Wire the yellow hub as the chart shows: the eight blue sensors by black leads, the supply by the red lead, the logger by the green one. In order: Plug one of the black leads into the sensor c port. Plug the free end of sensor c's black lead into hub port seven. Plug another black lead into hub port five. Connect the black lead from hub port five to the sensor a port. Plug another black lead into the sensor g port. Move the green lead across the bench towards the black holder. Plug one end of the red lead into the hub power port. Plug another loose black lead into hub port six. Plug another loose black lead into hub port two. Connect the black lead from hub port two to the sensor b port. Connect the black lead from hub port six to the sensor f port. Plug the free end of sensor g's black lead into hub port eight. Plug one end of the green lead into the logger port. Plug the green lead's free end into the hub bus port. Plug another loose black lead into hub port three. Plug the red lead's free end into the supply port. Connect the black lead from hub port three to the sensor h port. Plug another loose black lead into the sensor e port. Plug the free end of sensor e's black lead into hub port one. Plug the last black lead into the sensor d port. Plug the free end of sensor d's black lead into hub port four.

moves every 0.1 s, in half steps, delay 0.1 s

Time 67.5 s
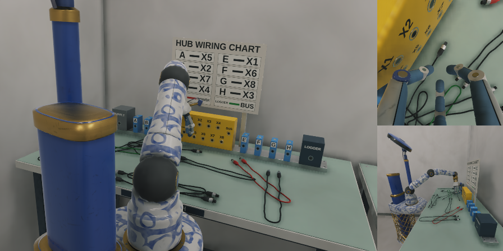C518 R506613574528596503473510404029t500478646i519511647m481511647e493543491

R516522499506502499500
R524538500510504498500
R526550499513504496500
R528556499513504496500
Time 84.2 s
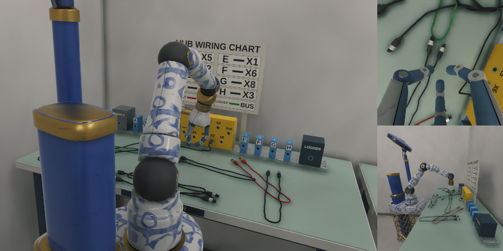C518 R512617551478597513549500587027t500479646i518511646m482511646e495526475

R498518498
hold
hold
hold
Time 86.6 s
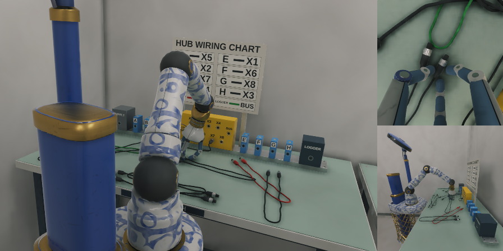C518 R507631554477597511547501588023t500481647i518511646m484510646e495532482

R498512502489500504500t500505500i497498500m502499501
R498512500491500504500t500501500i501500500m497501502
Rt500507497i492495496m504497498
R496512501496500501500t500513493i484490492m511492494
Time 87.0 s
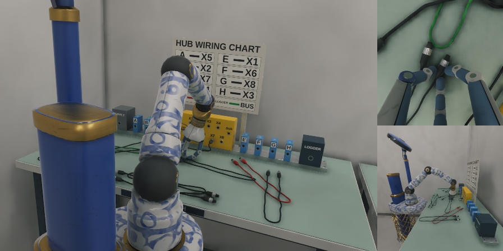C518 R508632554476597504547508588016t500484647i516510647m489507645e495535485

Rt500518491i479488488m516490491
Ri482488489m515490491
hold
hold
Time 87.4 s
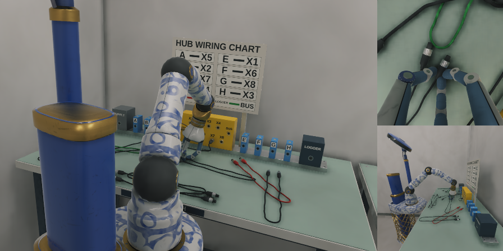C518 R507633554475597502547510588008t500485646i508509644m494507643e495536486

R498508500
R498502500
R498494500
R498482500
R500466500t500515493i490490493m508492494
R500454500t500512494i493491495m505493496
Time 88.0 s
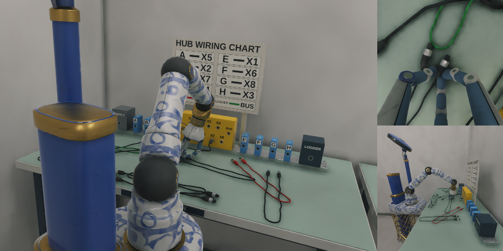C518 R507631554475597502546510588007t500485647i507509644m495507643e495536485

R500450500
R500452502m506493496
R500462500
R500478500
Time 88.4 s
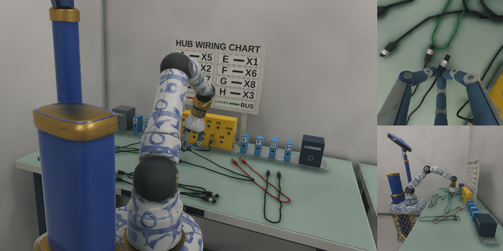C518 R507621554475597503546509588008t500485647i508509644m494507643e495532482

hold
hold
hold
hold
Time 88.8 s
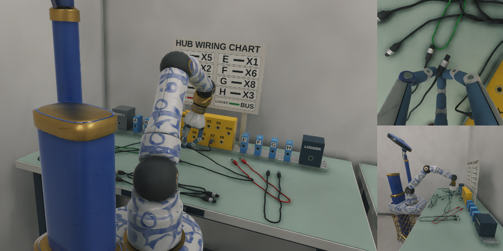C518 R507619554475597502547510588008t500485647i508509644m494507643e495532482

hold
hold
R498500500
hold
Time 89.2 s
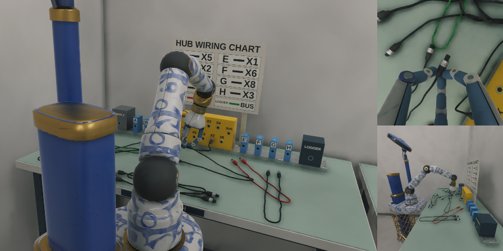C518 R507619554475597502547510588008t500485647i508509644m494507643e495532482

hold
hold
hold
hold
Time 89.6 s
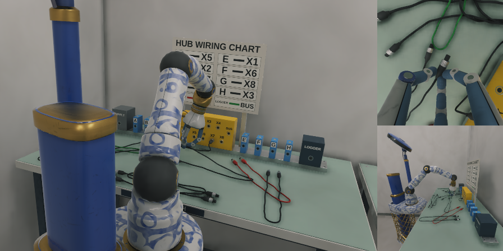C518 R507619554475597502547510588008t500485647i508509644m494507643e494532482

hold
hold
hold
hold
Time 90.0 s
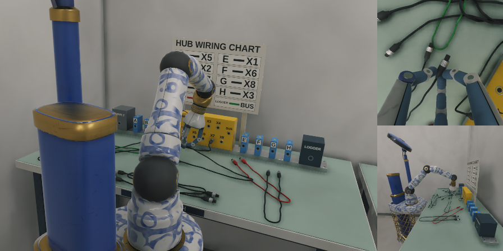C518 R507619554475597502547510588008t500485647i508509644m494507643e494532482

hold
R500490500500508498500e487496498
R500480502499520496500
R499468504501532494500
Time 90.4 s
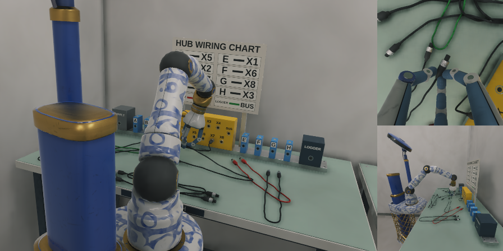C518 R507618554476597503548510587008t500485647i508509644m494507643e494531482

R501460508501544492500
R500446512502558489500t500514493i492491494m507492495
R500442520502568487500t500515493i490490493m509491494
R502452536506574489500t500517491i488488491m511490492
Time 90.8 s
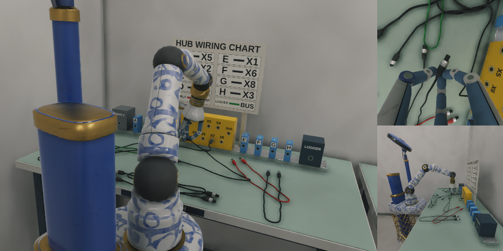C518 R507610556483598510573506568008t500485647i508509644m494507643e489527478

R507472548509576492500i487488490
R509506549511576494500t500518491m511490491
R508538543513574496500
R506558535518574497500
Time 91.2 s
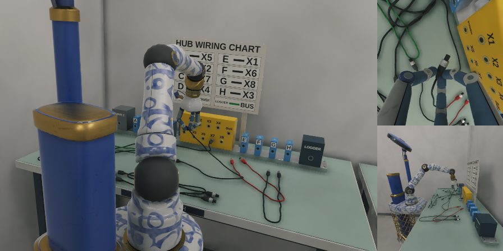C518 R509605566499598522599498514007t500485647i507509644m495507643e480529479

R505562528520572498500
R504556520518562499500
R504548513516546499500e461522511
R504540509510526500500
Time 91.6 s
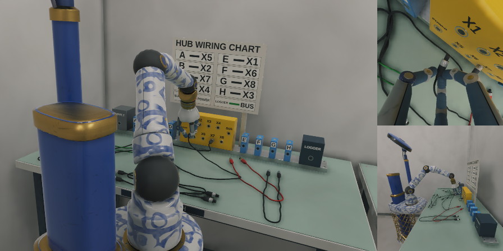C518 R510615572511595530596499471007t500485647i507509644m495507643e474532481

R503530508
R503518504t500513494i492491495m506493496
hold
hold
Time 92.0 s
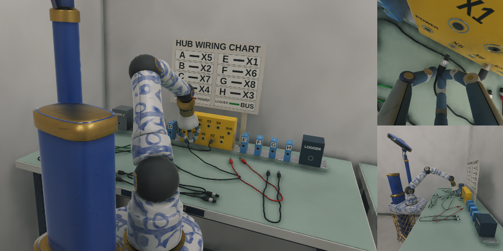C518 R511622574514593533592500460007t500485647i508509644m495507643e472535484

R500500500
hold
hold
hold
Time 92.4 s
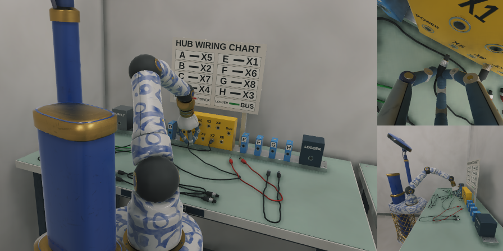C518 R511622574514593533592500460008t500485647i508509644m495507643e472535484

hold
hold
hold
hold
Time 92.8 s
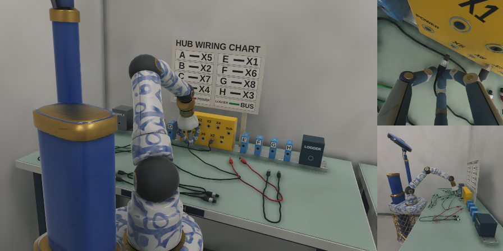C518 R511622574514593533592500460008t500485647i508509644m495507643e472535484

hold
hold
hold
hold
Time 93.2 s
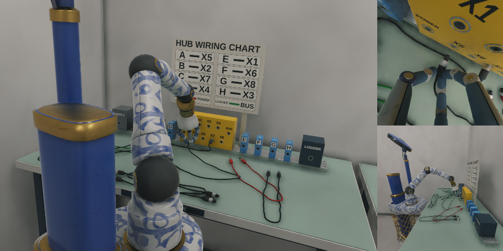C518 R511622574514593533592500460008t500485647i508509644m495507643e472535484

hold
hold
hold
hold
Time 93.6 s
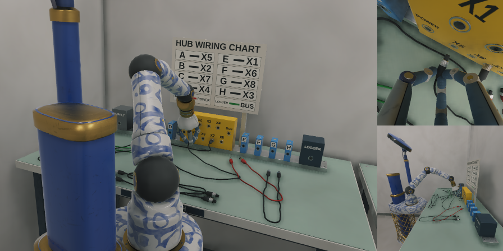C518 R511622574514593533592500460008t500485647i508509644m495507643e472535484

hold
R504496509498504500500
R507494517498508502500
R507498519498506502500
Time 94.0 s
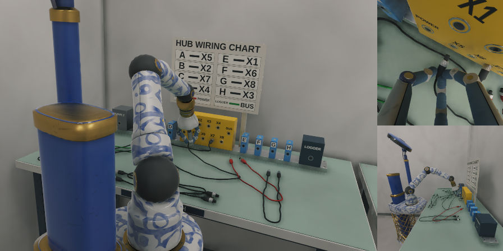C518 R511621574514593533591500459008t500485647i508509644m495507643e472536484

R506498513
R504500509
R503500508
R503500506
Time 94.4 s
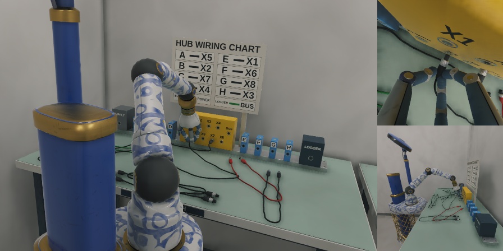C518 R512621577514594531590501457008t500485647i508509644m495507643e473539487

R503498504
R503498504
R503498504
R503498504t500514493i491490493m508492494
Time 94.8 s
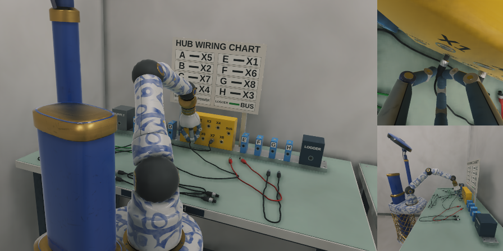C518 R513621578514594532590501457008t500485647i507509644m495507643e473540488

Rt500516492i489489492m510491493
Rt500518491i487488491m511490492
Ri486488490m512489491
hold
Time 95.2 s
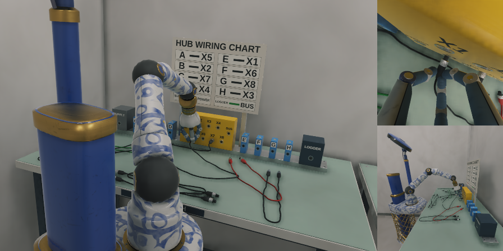C518 R513621579514594531590501457007t500485647i507509644m495507643e473540488

hold
hold
hold
R503496504t500521488i483486487m515487488
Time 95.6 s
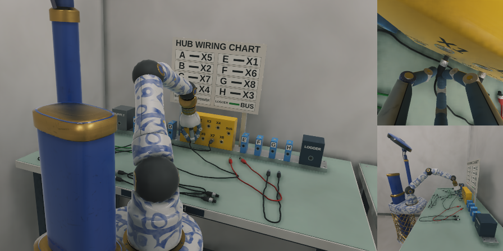C518 R513621579514594532590501457007t500485647i507509644m495507643e473540488

R503492506t500526484i478483481m521484482
R503492508t500527484i477482480
R506492509m521484481
R506496511
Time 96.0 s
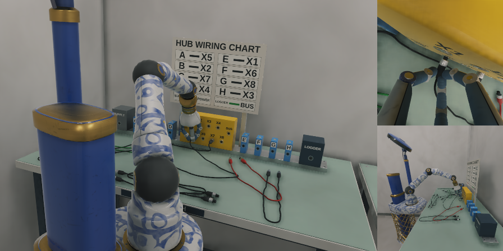C518 R513620579514594531590501457006t500486647i506509644m496507643e474540488

R509496515
R509498517
R511496516
R508496513
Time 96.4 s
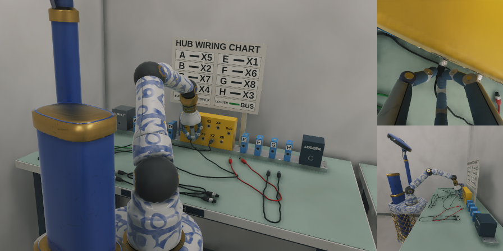C518 R514620580514594531590501457006t500486647i506509644m495507643e475541489

R510496512
hold
R508498511
R505498505
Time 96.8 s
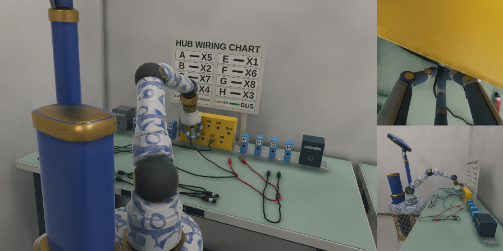C518 R514619581514594530590501457006t500486647i505509644m495507643e475542490

R500500500
R500500498
R499498496
R499498496
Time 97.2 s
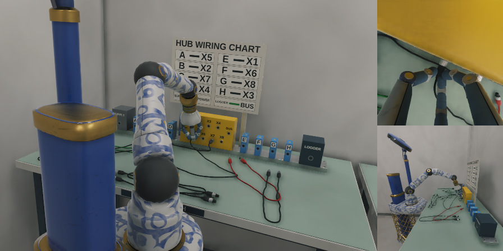C518 R514620581514594531590501457006t500486647i506509644m495507643e475541489

Ri478481479
hold
hold
hold
hold
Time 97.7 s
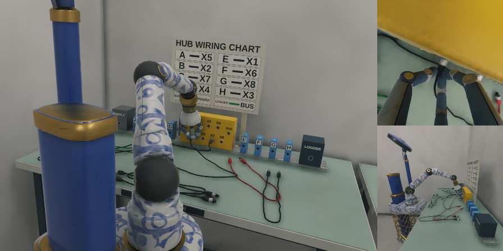C518 R514620580514594532590501457006t500486647i506509644m496507643e474540488

hold
hold
hold
hold
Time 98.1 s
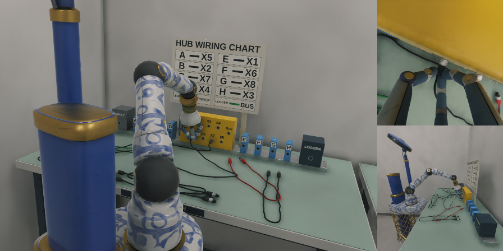C518 R514620580514594532590501457006t500486647i506509644m496507643e474540488

hold
hold
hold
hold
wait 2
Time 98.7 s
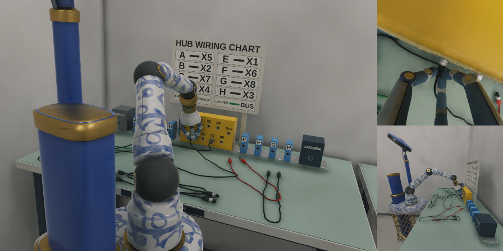C518 R514620580514594532590501457006t500486647i506509644m496507643e474540488

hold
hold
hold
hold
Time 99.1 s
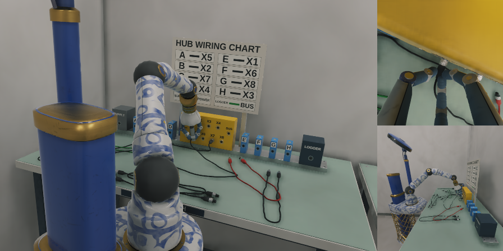C518 R514620580514594532590501457006t500486647i506509644m496507643e474540488

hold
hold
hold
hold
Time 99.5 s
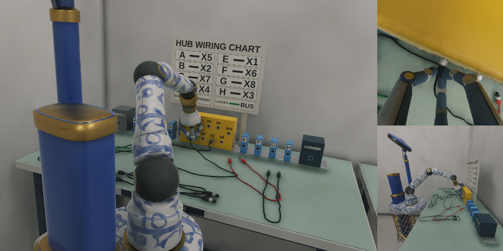C518 R514620580514594532590501457006t500486647i506509644m496507643e474540488

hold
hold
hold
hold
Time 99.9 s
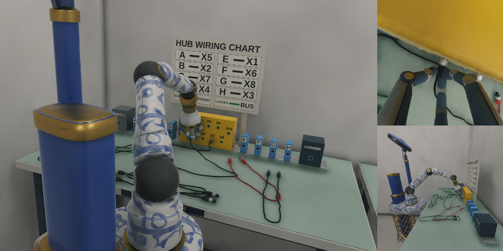C518 R514620580514594532590501457006t500486647i506509644m496507643e474540488

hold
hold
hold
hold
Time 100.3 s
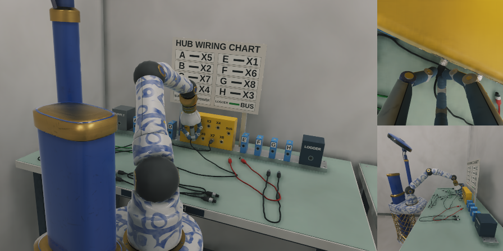C518 R514620580514594532590501457006t500486647i506509644m496507643e474540488

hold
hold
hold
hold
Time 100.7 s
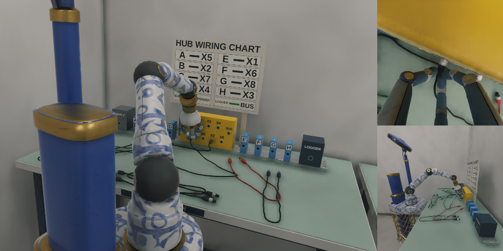C518 R514620580514594532590501457006t500486647i506509644m496507643e474540488

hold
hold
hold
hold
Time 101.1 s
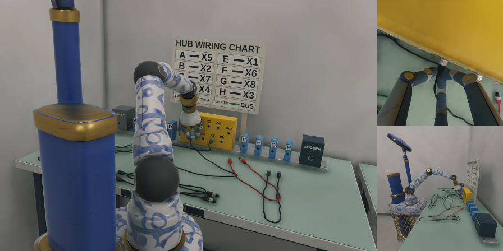C518 R514620580514594532590501457006t500486647i506509644m496507643e474540488

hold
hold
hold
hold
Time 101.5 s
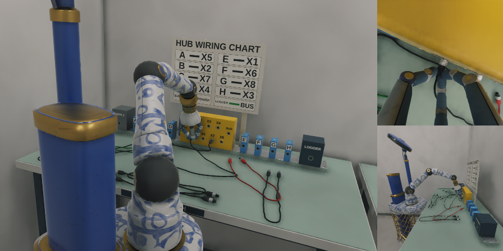C518 R514620580514594532590501457006t500486647i506509644m496507643e474540488

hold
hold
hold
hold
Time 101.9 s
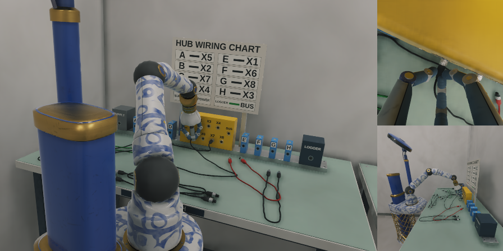C518 R514620580514594532590501457006t500486647i506509644m496507643e474540488

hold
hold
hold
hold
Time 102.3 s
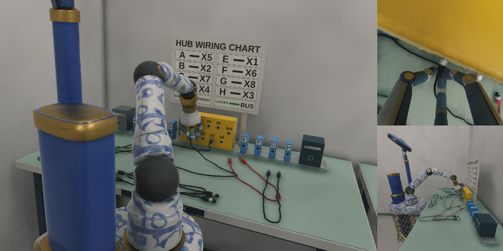C518 R514620580514594532590501457006t500486647i506509644m496507643e474540488

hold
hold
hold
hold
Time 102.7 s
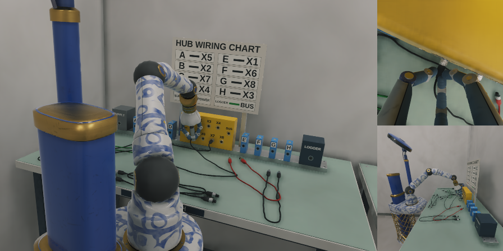C518 R514620580514594532590501457006t500486647i506509644m496507643e474540488

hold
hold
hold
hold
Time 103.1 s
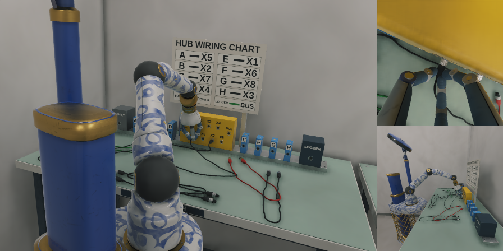C518 R514620580514594532590501457006t500486647i506509644m496507643e474540488

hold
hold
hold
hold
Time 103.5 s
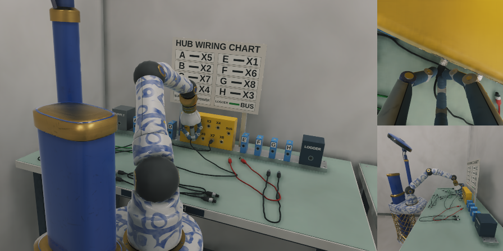C518 R514620580514594532590501457006t500486647i506509644m496507643e474540488

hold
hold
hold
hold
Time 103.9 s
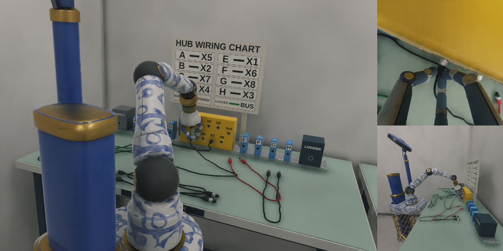C518 R514620580514594532590501457006t500486647i506509644m496507643e474540488

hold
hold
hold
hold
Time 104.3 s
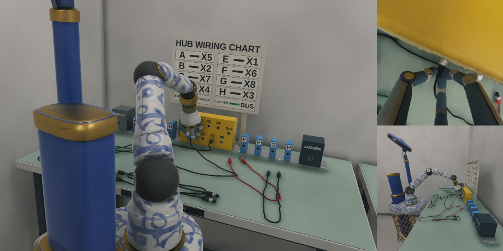C518 R514620580514594532590501457006t500486647i506509644m496507643e474540488

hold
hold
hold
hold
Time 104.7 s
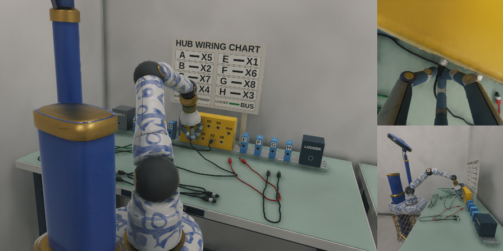C518 R514620580514594532590501457006t500486647i506509644m496507643e474540488

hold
R500498498i477483480
R500498500t500520488i483486486m515488488
Rt500506495i498495496m500496498
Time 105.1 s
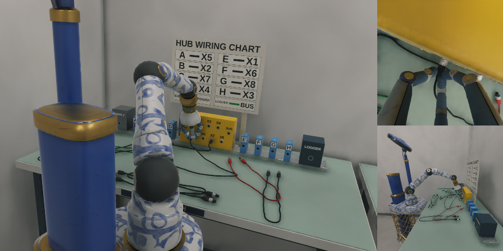C518 R514620580514594532590501457006t500486647i506509644m496507643e474541489

R500496498t500494499i510502501m488503503
R497490494t500492500i512503502m485505504
R496484491t500493501i511503503m483505504
R496474489t500496501i507501502m490503502
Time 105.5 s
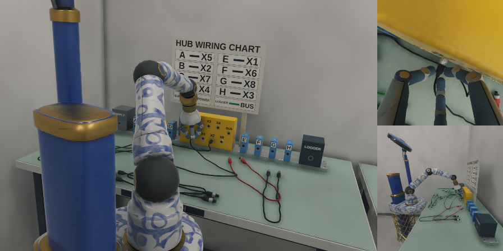C518 R513618579514594532590501457025t500478646i516511646m483510646e474539487

R493460483t500499500m497501500
R489442472i501500500m501500500
R484428458t500501500
R478430447m502500500
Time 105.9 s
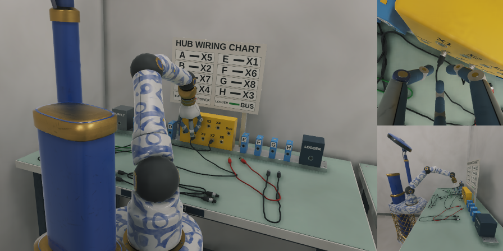C518 R511609575514594532590501457029t500478647i519511647m480511647e473535483

R474438438
R476456443498500498500
R482474455
R491490475
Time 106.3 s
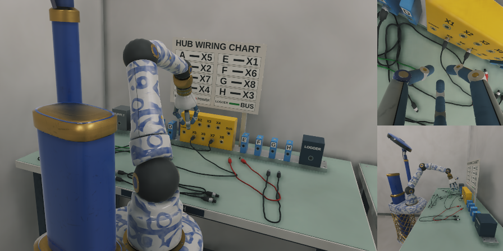C518 R507598563514594532590501457028t500478647i519511646m481511647e470524470

hold
hold
R500500500
hold
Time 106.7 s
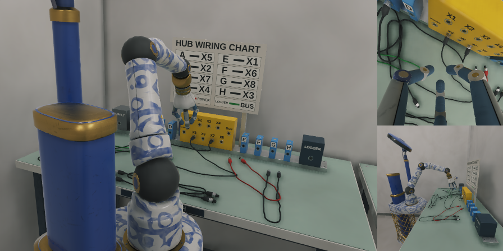C518 R506597561515594532590501457028t500478647i519511646m481511647e470522467

B500501500
B499505500
B497512500
B495520500
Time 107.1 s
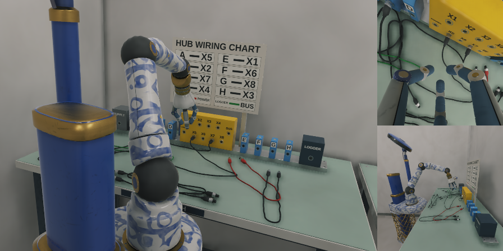C518 R505597562514594531590501457028t500478647i519511646m481511647e469522468

B494527501
B493533501
B491537501
B490541500
